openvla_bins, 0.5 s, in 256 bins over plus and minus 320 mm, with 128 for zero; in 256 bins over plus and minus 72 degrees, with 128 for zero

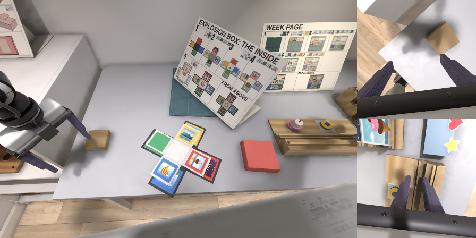R 700 47 573, 0 47 88, -1 88 -47, 28. L -333 97 481, 0 59 81, 47 -71 52, 114. Base. Head -10 54. Camera 564, 0 -59 -81

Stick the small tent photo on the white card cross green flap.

128 128 128 128 128 128 0 128 128 128 128 128 128 227 128 128 128 128 128
